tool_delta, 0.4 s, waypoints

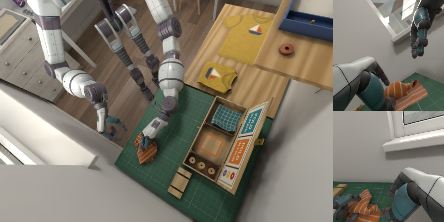R -382 778 166, 58 74 -34, -52 1 -86, 19, tips 22 30 154, 23 85 155, 8 55 93. L -250 826 107, -37 70 -61, 36 72 60, 22, tips 21 -29 153, 22 -88 155, 9 -54 93. Base. Camera 1666, -16 93 33, 99 17 0

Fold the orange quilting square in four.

R500500500t500500500i500500500m500500500 L500500500500500500490t500493500i501508500m500500500 B500500500
